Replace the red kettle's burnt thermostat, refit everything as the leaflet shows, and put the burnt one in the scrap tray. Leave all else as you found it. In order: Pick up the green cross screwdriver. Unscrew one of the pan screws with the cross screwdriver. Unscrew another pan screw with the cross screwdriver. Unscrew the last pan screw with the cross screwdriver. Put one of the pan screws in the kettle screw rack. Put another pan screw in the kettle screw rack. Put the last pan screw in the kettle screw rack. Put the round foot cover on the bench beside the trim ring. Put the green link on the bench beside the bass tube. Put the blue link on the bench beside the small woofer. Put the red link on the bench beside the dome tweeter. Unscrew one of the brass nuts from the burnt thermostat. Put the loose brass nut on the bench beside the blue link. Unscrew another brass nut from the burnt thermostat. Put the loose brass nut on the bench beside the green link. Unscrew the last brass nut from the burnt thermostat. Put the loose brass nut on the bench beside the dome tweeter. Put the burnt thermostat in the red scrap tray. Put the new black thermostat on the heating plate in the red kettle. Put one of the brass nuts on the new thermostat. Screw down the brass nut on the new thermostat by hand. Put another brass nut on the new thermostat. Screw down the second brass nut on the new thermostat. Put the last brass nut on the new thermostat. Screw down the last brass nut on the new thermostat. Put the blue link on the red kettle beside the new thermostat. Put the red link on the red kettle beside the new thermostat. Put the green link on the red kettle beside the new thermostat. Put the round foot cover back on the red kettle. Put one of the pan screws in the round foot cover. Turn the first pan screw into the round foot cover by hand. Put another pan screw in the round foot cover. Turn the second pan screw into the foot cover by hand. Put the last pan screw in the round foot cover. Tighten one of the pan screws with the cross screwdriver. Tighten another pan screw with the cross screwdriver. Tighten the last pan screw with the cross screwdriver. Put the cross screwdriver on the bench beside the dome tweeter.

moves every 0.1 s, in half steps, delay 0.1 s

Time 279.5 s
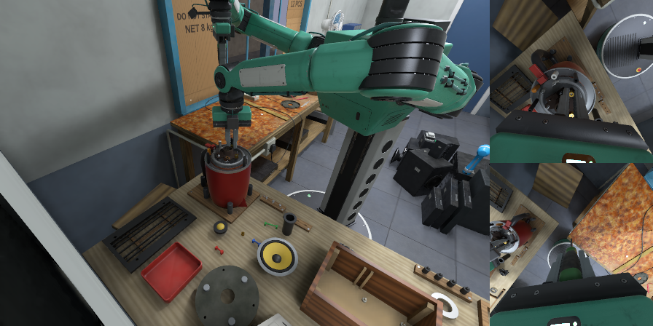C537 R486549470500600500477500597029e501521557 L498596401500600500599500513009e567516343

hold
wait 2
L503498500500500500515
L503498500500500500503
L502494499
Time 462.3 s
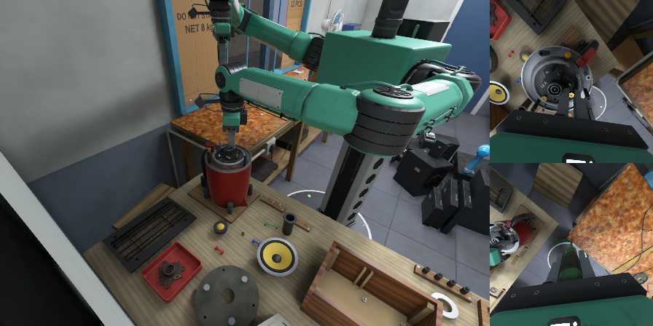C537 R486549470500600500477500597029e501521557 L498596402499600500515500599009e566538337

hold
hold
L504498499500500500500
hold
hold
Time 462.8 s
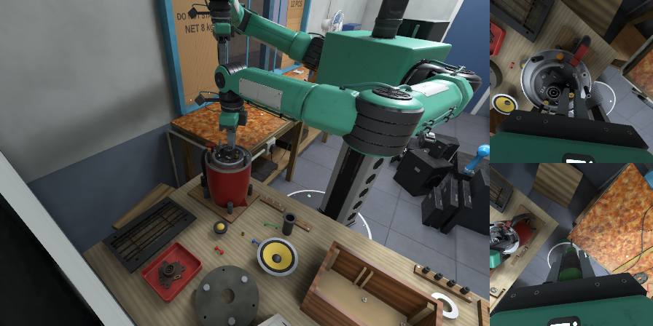C537 R486549470500600500477500597029e501521557 L498596402500600500520500598009e566538337

hold
L503498500500500500500
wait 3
L504498499500500500515
L504498499500500500503
hold
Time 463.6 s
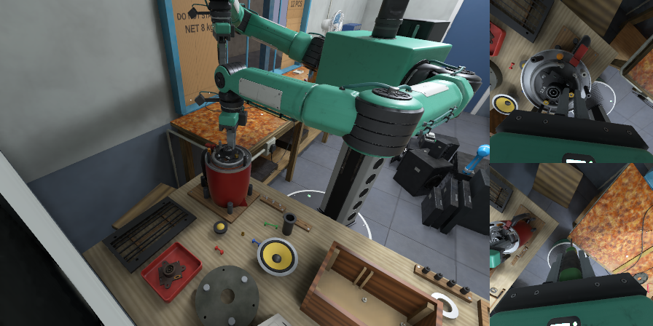C537 R486549470500600500477500597029e501521557 L498596402500600500520500598024e566538338

L502494496500498500500
L502482496
L503478498500470500500
L503480498500428500503
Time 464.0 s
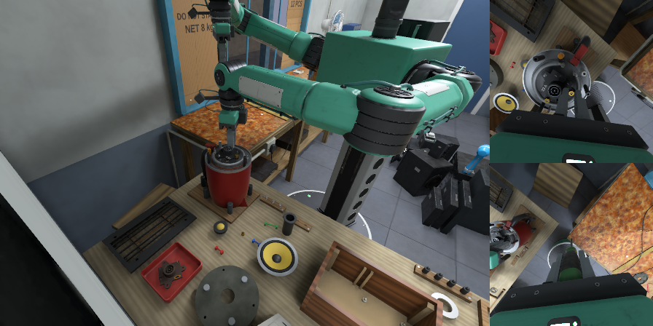C537 R486549470500600500477500597029e501521557 L498593401500600500510500599012e566537337

L503488500500402500500
L504496499500394500500
L504498499500394500500
L502498499500394500500
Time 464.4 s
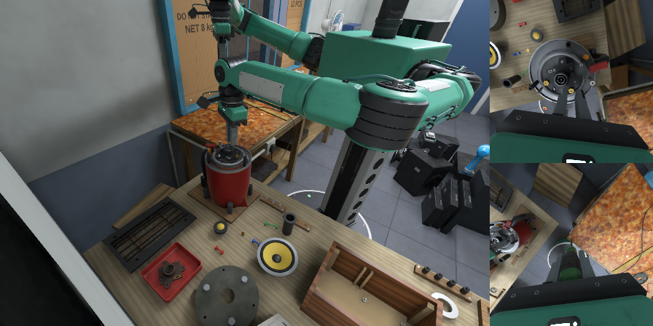C537 R486549470500600500477500597029e501521557 L498592401500600500438500579015e566535338

L502498499500394500500e500490503
L503496500501396502500
L503496500501394502500
L504498502500394500500
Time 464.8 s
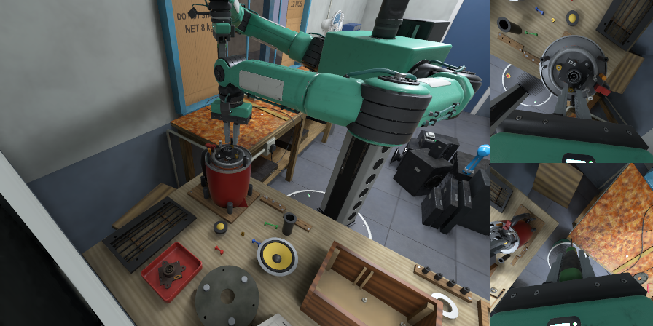C537 R486549470500600500477500597029e501521557 L498592402500600500400500510015e567533338

L503498500500394500500
L503498500500394500500e500488503
L504498499500394500500
L504496499500394500500
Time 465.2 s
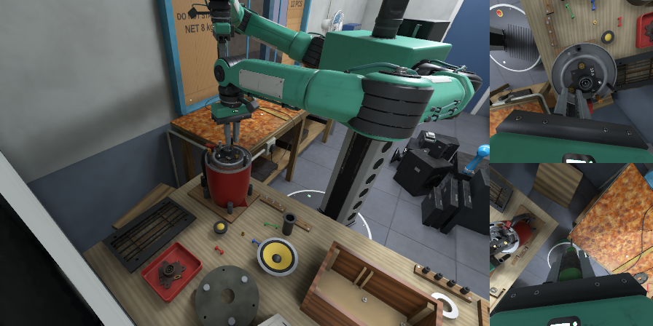C537 R486549470500600500477500597029e501521557 L498592402500600500424500435015e567530338

L502498499500394500500
L502498499498394501500
L502500499498394501500e501486504
L502498499501394502500
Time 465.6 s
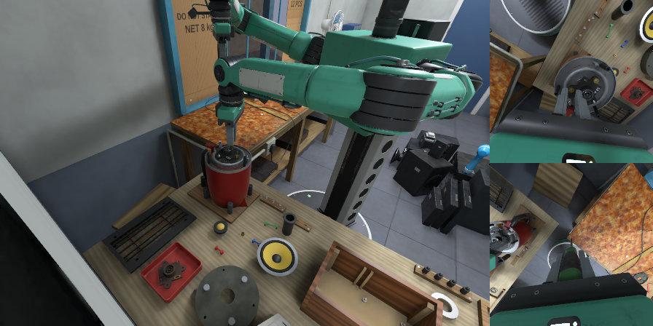C537 R486550470500600500477500597029e501521557 L498592402500600500494500400015e567527339

L503498498501394502500
L504498499500394500500
L504504499500394500500
L502512499500394500500e496490508
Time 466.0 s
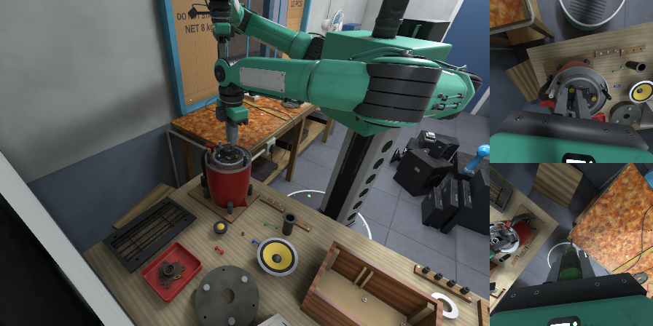C537 R486549470500600500477500597029e501521557 L498592401500600500568500427015e567525339

L503516500500394500500e496490508
L504516499500394500500e496492508
L504510499500394500500
L504504499500396500500
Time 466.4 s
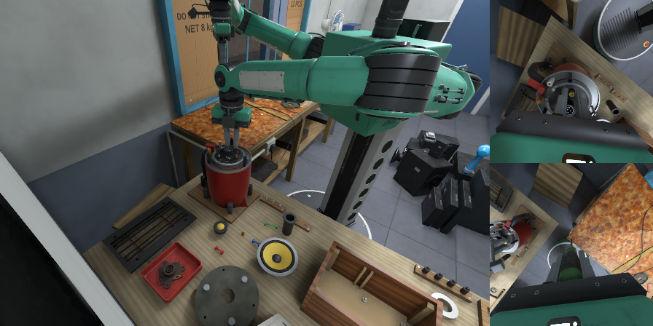C537 R486550470500600500477500597029e501522557 L498596402500600500600500499015e567522341

L503500498500422500500
L503498498500464500485
hold
hold
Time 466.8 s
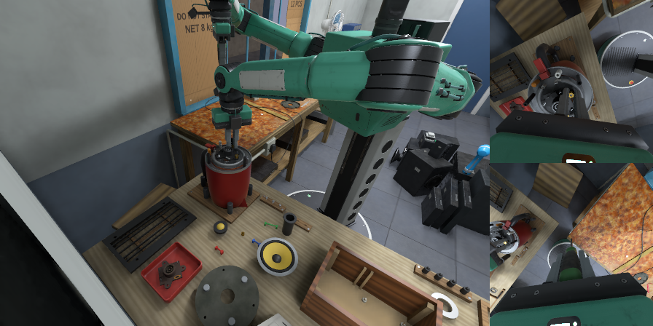C537 R486549470500600500477500597029e501521557 L498596401500600500594500533010e567521341

hold
hold
L504498499500528500500
L504498499500572500500
L504498499500598500500
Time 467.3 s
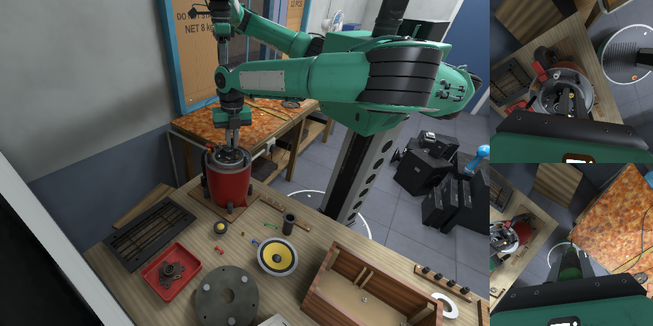C537 R486549470500600500477500597029e501521557 L498596401500600500600500508009e567522341

L504498499500606500500
L503498500500606500500
L503498500500606500500
L503498500500604500500e497512500
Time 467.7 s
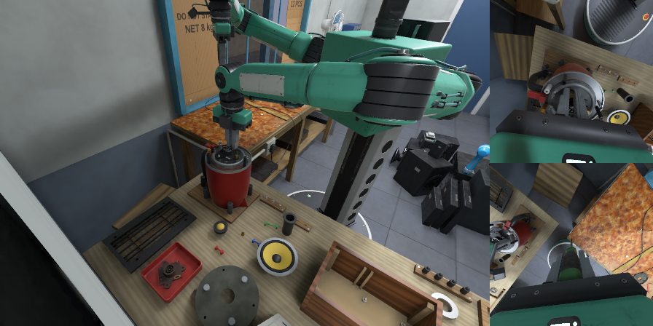C537 R486549470500600500477500597029e501521557 L499596401500600500575500434009e567526339

L503498500500606500500
L501498502500606500500
L501498502500606500500
L503498500500606500500
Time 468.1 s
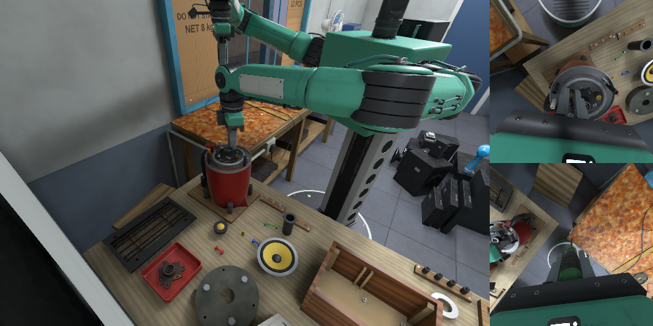C537 R486549470500600500477500597029e501521557 L498596402500600499505499400009e566529339

L503498500502606499500
L503498500502606499500
L503498500501606502500
L503498500501604502500e500510497
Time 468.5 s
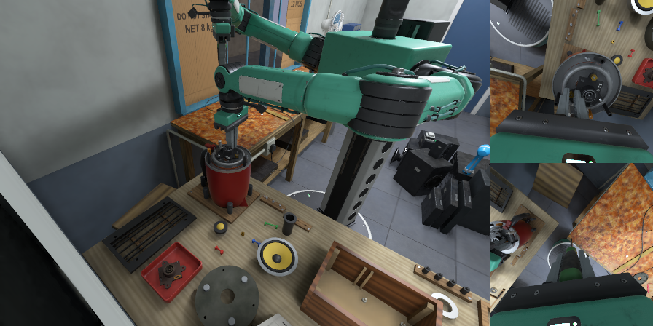C537 R486549470500600500477500597029e501521557 L498596401500600500431500427009e566532338

L503498500500606500500
L503498500500608500500
L503498500500606500500
L504498502500606500500
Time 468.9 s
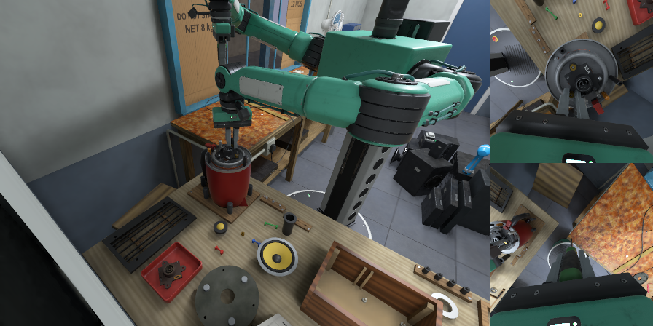C537 R486550470500600500477500597029e501521557 L498596402500600500400500500009e566534338

L504498502500606500500
L504498499500606500500
L504498499499604498500e498508501
L504498499499606498500
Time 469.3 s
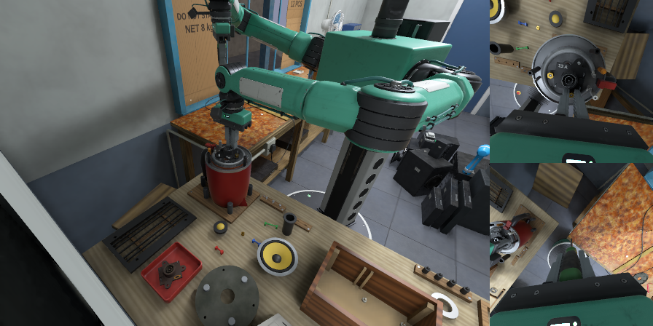C537 R486550470500600500477500597029e501521557 L498596402499600500430500572009e566536338

L506498501499606498500
L506498501502606499500
L504498499502606499500e498506501
L504498499500578500500
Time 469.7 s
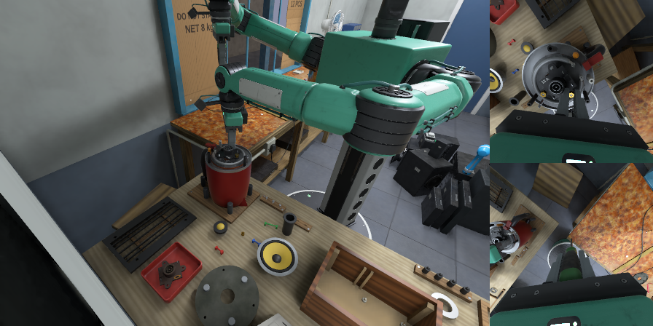C537 R486549470500600500477500597029e501521557 L498596402500600500503500600009e566538337

L504498499499536498500
hold
hold
L504498499500500500515
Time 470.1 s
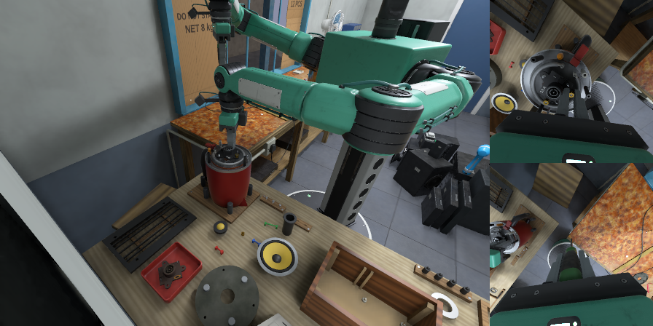C537 R486550470500600500477500597029e501521557 L498596402500600500519500598010e566537338

L504498499500500500503
hold
hold
hold
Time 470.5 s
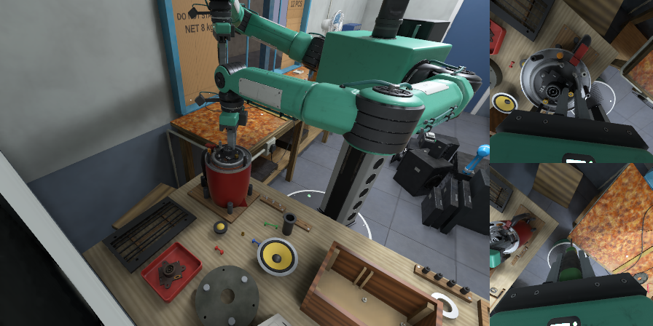C537 R486549470500600500477500597029e501521557 L498596402500600500519500598013e566537338

L504490499
L504478499
L504474499501476502500
L502480499501438502506
